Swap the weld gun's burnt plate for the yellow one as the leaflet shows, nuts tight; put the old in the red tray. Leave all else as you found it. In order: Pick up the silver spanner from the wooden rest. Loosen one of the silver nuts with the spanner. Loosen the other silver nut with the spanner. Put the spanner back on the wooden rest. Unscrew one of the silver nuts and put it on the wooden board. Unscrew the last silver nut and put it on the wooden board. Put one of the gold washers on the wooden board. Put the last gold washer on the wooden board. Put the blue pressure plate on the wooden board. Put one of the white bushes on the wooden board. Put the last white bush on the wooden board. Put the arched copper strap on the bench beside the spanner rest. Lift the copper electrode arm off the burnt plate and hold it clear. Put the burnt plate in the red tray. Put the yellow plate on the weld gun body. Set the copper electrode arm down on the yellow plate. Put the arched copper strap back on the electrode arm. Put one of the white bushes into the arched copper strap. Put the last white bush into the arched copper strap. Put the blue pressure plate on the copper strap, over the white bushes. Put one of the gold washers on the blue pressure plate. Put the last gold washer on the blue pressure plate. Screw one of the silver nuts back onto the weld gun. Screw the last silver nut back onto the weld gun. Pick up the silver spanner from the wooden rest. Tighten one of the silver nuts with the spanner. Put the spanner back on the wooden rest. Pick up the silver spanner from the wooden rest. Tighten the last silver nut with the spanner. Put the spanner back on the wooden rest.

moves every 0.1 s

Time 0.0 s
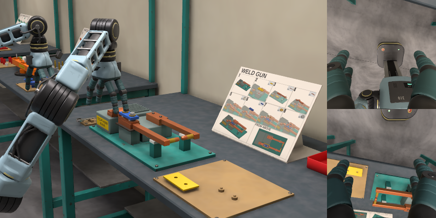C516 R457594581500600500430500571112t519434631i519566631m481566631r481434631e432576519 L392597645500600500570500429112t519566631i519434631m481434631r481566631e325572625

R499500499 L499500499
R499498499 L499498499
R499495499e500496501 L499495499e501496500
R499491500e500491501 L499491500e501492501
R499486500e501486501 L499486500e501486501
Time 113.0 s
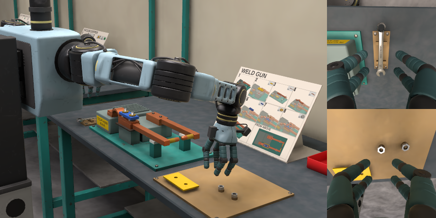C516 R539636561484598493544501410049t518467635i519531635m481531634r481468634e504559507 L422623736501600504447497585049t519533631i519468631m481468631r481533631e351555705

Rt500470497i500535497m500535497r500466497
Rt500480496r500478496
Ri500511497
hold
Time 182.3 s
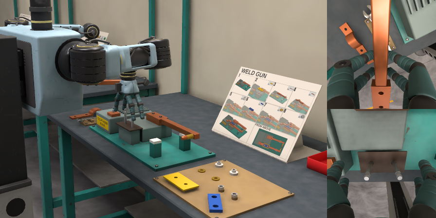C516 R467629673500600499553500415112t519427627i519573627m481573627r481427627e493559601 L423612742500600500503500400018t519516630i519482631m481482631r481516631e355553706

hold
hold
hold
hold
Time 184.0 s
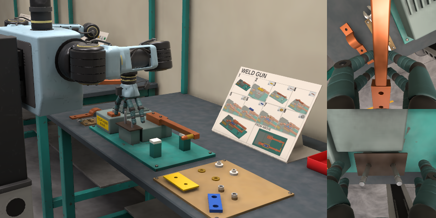C516 R468631672500600500553500415112t519427627i519573627m481573627r481427627e494561600 L424612742500600500503500400018t519516630i519482631m481482631r481516631e355553706

R499522498
R499520498
R499516498t500503502i500495503m500495503r500505503
R499509497
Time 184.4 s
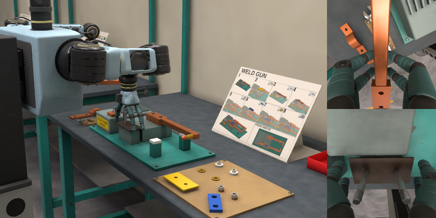C516 R468639672500600500553500415112t519429628i519571628m481571628r481429628e493564601 L424612742500600500503500400018t519516630i519482631m481482631r481516631e355553706

R499504497t500503502m500494503r500505503
Rt500503502i500495502m500494502r500505502
R500499497t500503502i500495501m500494501r500505501
Rt500504502m500496501r500505501
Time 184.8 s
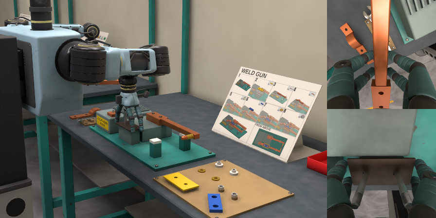C516 R468639672500600500553500415112t519432630i519565631m481565631r481434630e492565601 L424612742500600500503500400018t519516630i519482631m481482631r481516631e355553706

Rt500505501i500494500m500499500r500501500
Rt500505501i500499501r500501501
Ri500491503m500490503r500510503
Rt500508503i500482505m500480505r500520505
Rt500513504i500473505m500473505r500526505
R500495497
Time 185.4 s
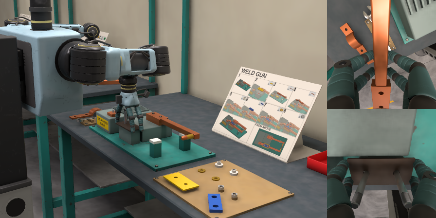C516 R468639672500600500553500415112t519435631i519563631m481563631r481436631e493565601 L424612742500600500503500400018t519516630i519482631m481482631r481516631e355553706

R500490497
R500481497i500476505
R499473497
R499466497
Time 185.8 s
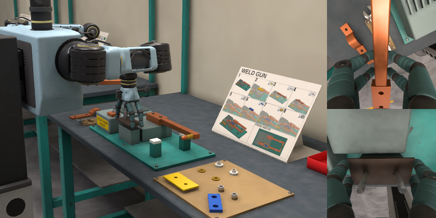C516 R468633672500600500553500415112t519435631i519563631m481563631r481435631e493562600 L424612742500600500503500400018t519516630i519482631m481482631r481516631e355553706

R499463497
R499461497
R503462495
R515467485
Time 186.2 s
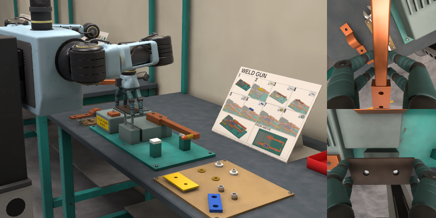C516 R468621672500600500553500415112t519435631i519563631m481563631r481435631e495556600 L424612742500600500503500400018t519516630i519482631m481482631r481516631e355553706

R531475472500501499500
R547484460501502498500
R557492451502503497500
R562497447502503496500
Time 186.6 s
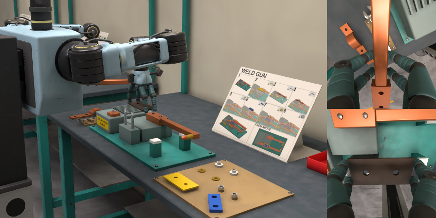C516 R483616660502600503551501414112t519435631i519563631m481563631r481435631e505552588 L424612742500600500503500400018t519516630i519482631m481482631r481516631e355553706

R563499446502503496500
R563499446501504495500
R563499446501504495500
R564500445501504495500
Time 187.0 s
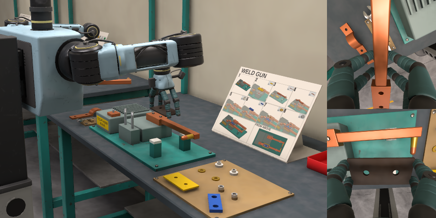C516 R504616643508600505548500412112t519435631i519563631m481563631r481435631e515551567 L424612742500600500503500400018t519516630i519482631m481482631r481516631e355553706

R564500445501504495500e510497443
R564500445501504495500
R564500445502504495500
R563500446502504495500
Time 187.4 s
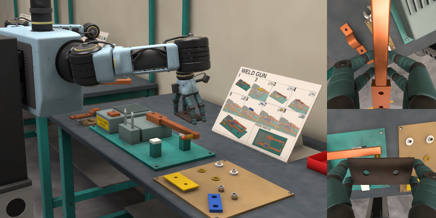C516 R525616626513599507544500410112t519435631i519563631m481563631r481435631e517551548 L424612742500600500503500400018t519516630i519482631m481482631r481516631e355554706

R563500446502503495500
R563500446501503495500
R564500446501504495500
R564500446501504495500e493502470
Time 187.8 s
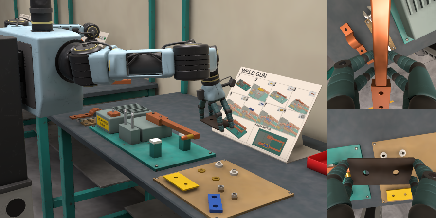C516 R547616609518598508541500409111t519435631i519563631m481563631r481435631e515553532 L424612742500600500503500400018t519516630i519482631m481482631r481516631e355554706

R564500446501504495500
R563499446502504494500
R563500445502504494500
R563500446502504494500
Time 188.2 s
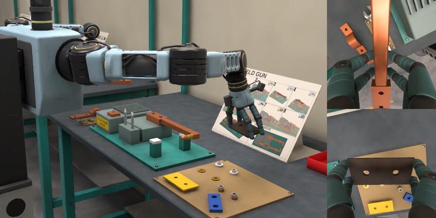C516 R568616592524597509537500407111t519435631i519563631m481563631r481435631e513554523 L424612742500600500503500400018t519516630i519482631m481482631r481516631e355553706

R563500446501504494500
R563502447501503494500
R560508449501503494500t500514504i500477504m500476504
R546528460
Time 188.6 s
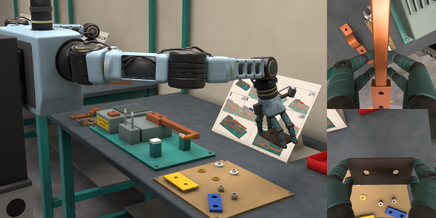C516 R586617577528595509534499406111t519435631i519563631m481563631r481435631e512556521 L424612742500600500503500400018t519516630i519482631m481482631r481516631e355553706

R529547473501502497500
R513552486e505515514
R505544493500501498500e503511512
R500528497
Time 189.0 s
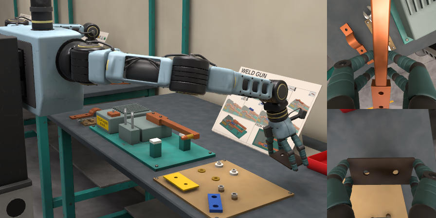C516 R594633571530595509532499405111t519435631i519563631m481563631r481436631e514560525 L424612742500600500503500400018t519516630i519482631m481482631r481516631e355553706

hold
hold
hold
hold
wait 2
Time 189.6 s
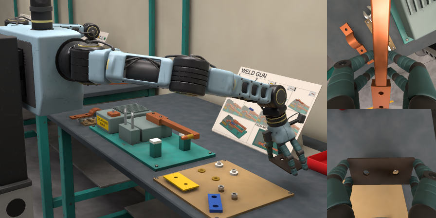C516 R594636571531595509532498405111t519435631i519563631m481563631r481436631e514561526 L424612742500600500503500400018t519516630i519482631m481482631r481516631e355553706

R499500499
R498500499
hold
hold
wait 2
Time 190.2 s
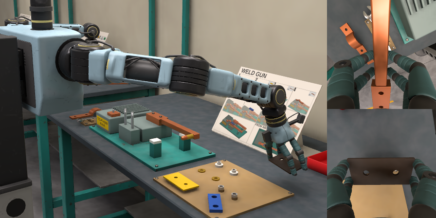C516 R593636571531595509532498405111t519435631i519563631m481563631r481436631e514561526 L424612742500600500503500400018t519516630i519482631m481482631r481516631e355553706

B502494504
B506483512
L501493496 B511470521
B515459528
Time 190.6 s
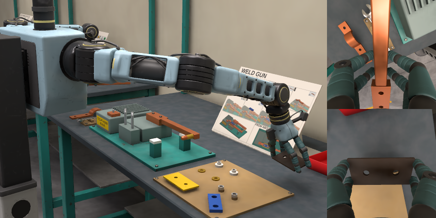C516 R598635575531594510535498406111t519435631i519563631m481563631r481436631e522561526 L423612740501600500507500400018t519516630i519482631m481482631r481516631e357553701

B518450533
B521444537
B522440540
B523440541
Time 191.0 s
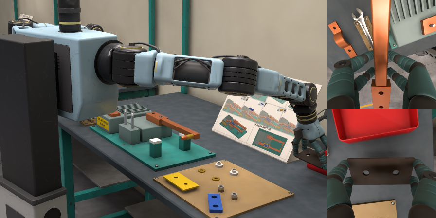C516 R621636583530595513545499410111t519435631i519563631m481563631r481436631e548561527 L429612728500600500517500401018t519516630i519482631m481482631r481516631e366553684

B522442540
B520447537
B517454532
B513464525
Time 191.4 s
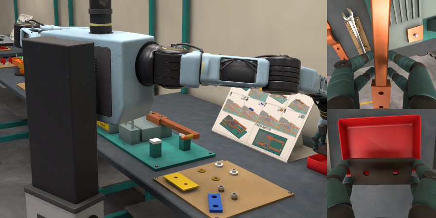C516 R641636595528595516554499416111t519435631i519563631m481563631r481436631e575561532 L435612718500600500528500404018t519516630i519482631m481482631r481516631e376553667

B509475516
B504488508
hold
hold
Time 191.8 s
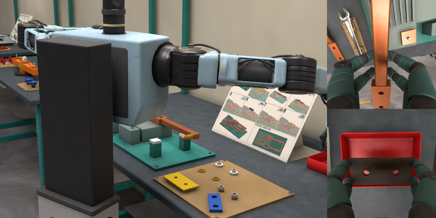C516 R647636599527595517557499418111t519435631i519563631m481563631r481436631e582561533 L436612716500600500531500405018t519516630i519482631m481482631r481516631e379553662

hold
hold
hold
hold
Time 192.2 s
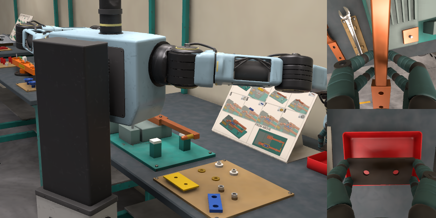C516 R646636599528595517557498418111t519435631i519563631m481563631r481436631e582561534 L435612716500600500531500405018t519516630i519482631m481482631r481516631e379553663

hold
Ri500478504
hold
hold
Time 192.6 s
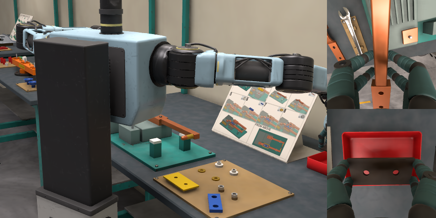C516 R646636599528595517557498418111t519435631i519563631m481563631r481436631e582561533 L435612716500600500531500405018t519516630i519482631m481482631r481516631e379553663

hold
R500511496500500501500
R499522495
R498534495500500502500
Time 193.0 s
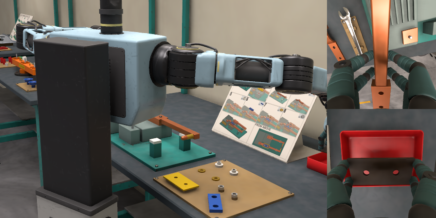C516 R646639599527595517557499418111t519435631i519563631m481563631r481436631e582562534 L436612716500600500531500405018t519516630i519482631m481482631r481516631e379553663

R499539495500500501500
R499537497
R499529497t500510503i500484503m500482504r500519504
R499517498t500503501i500495502m500494502r500506502
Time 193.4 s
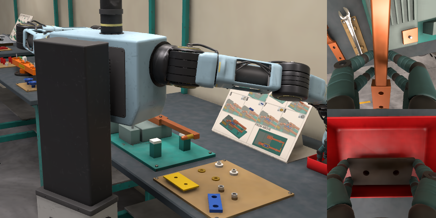C516 R646651598526595517557499418112t519435631i519563631m481563631r481435631e581568538 L436612716500600500531500405018t519516630i519482631m481482631r481516631e379553663

R499508497t500499500i500501500m500501500r500499500
Rt500497499i500503500m500503500r500497499
Rt500495498i500504499m500504499r500495498
Rt500492496i500508496m500509496r500492496
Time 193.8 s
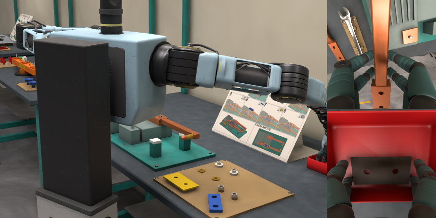C516 R645653598526595517557499418112t519432630i519567631m481566631r481433630e581569539 L435612716500600500531500405018t519516630i519482631m481482631r481516631e379553663

Rt500494497m500507496r500494497
Rt500497498i500505497m500505497
hold
hold
R500498498
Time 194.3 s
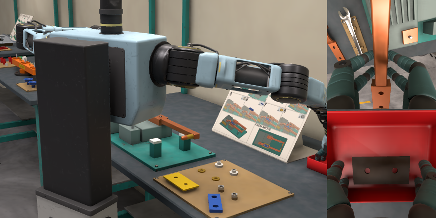C516 R645653598526595517557499418112t519427627i519573627m481573627r481427627e581569539 L435612716500600500531500405018t519516630i519482631m481482631r481516631e379553663

R500490498
R500480498
R500468497
R499459497
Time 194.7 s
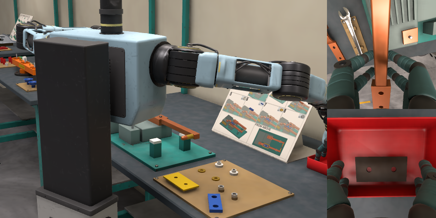C516 R645649598526595517557499418112t519427627i519573627m481573627r481427627e582566537 L436612716500600500531500405018t519516630i519482631m481482631r481516631e379553663

R496449496500500501500
R490444494499499502500
R473450490498498503500
R454462486497496505500
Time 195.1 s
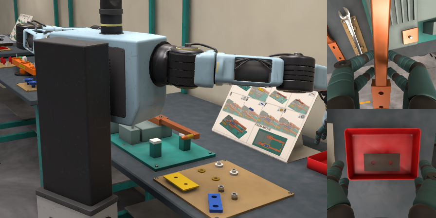C516 R642631597525595516558499418112t519427627i519573627m481573627r481427627e582560529 L435612716500600500531500405018t519516630i519482631m481482631r481516631e379553663

R439478482496495506500
R432489481495495508500
R428496480495494508500
R427499480495494509500
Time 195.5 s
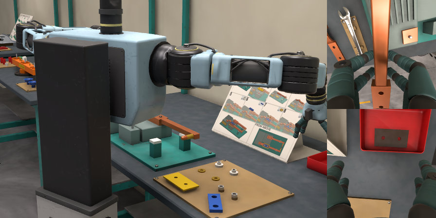C516 R621625592518597513562499422112t519427627i519573627m481573627r481427627e579558516 L435612716500600500531500405018t519516630i519482631m481482631r481516631e379553663

R427500480495494508500
R427500480494494509500
R427500480494494508500
R427500479494494508500
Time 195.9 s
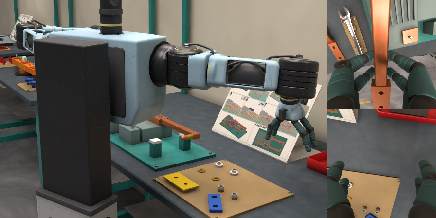C516 R597625587510599508567499426112t519427627i519573627m481573627r481427627e575558507 L435612716500600500531500405018t519516630i519482631m481482631r481516631e379553663

R429500480494494508500
R432500481494495508500
R444501484495496507500
R458501487496497506500
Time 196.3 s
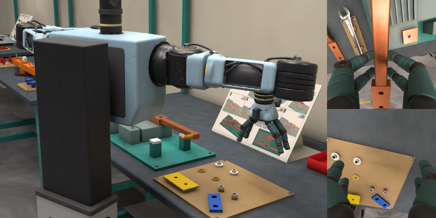C516 R574625582503600503572500430112t519427627i519573627m481573627r481427627e573559503 L435612716500600500531500405018t519516630i519482631m481482631r481516631e379553663

R475501491497498504500
hold
R496500496
hold
